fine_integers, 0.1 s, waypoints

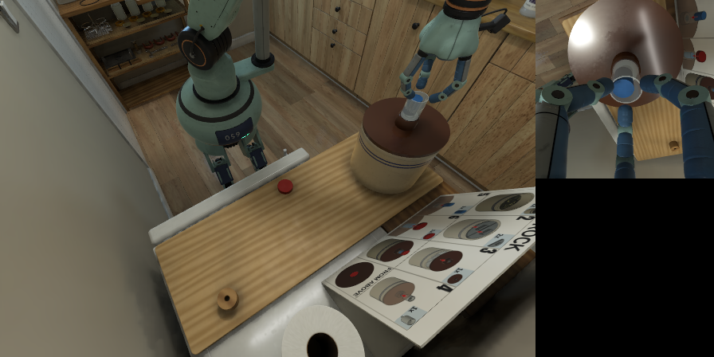R 474 312 290, 0 0 -100, 71 -71 0, 32, tips 0 -22 146, 23 14 147, -20 12 146. Base. Camera 732 -158 647, -52 20 -83, 46 88 -8
47404,31234,28973,-28978,-12031,-18,3218,0,-2204,14619,2325,1368,14721,-1982,1215,14575,0,0,0

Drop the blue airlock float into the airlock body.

47327,31091,30234,-28946,-12157,23,3720,0,-2569,14619,2500,1453,14706,-2235,1315,14625,-16,-22,0
